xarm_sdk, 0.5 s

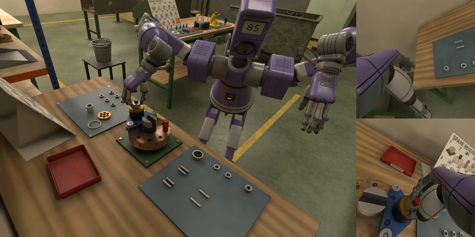R 511 -335 152, 0 0 -100, 76 -65 0, 24, tips 16 26 124, 24 65 126, 5 65 125, -10 40 59. L 487 241 256, 0 0 -100, -100 0 0, 96, tips 15 12 123, 21 -106 124, 4 -106 125, -13 -107 122. Base. Camera 1112 23 604, -77 -23 -60, -34 94 8
right.set_servo_cartesian([511.3, -335.0, 152.4, 179.8, 0.2, 49.5])
right.set_gripper_position(212)
right.move_thumb(15.8, 26.4, 124.5)
right.move_index(23.7, 65.2, 125.6)
right.move_middle(5.5, 65.4, 125.2)
right.move_ring(-10.0, 40.3, 59.4)
left.set_servo_cartesian([486.7, 240.6, 255.9, 180.0, -0.1, -89.9])
left.set_gripper_position(850)
left.move_thumb(15.0, 12.0, 123.1)
left.move_index(21.1, -105.7, 124.2)
left.move_middle(4.0, -106.2, 125.3)
left.move_ring(-12.6, -106.9, 121.5)
base.move(0.0, 0.0, 0.0)

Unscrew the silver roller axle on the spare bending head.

right.set_servo_cartesian([510.8, -335.5, 152.4, 180.0, -0.2, 110.7])
right.set_gripper_position(83)
right.move_thumb(15.8, 46.4, 118.5)
right.move_index(22.1, 54.1, 122.4)
right.move_middle(5.5, 56.0, 121.5)
right.move_ring(-10.0, 41.3, 57.0)
left.set_servo_cartesian([486.7, 240.4, 256.4, 180.0, 0.0, -89.9])
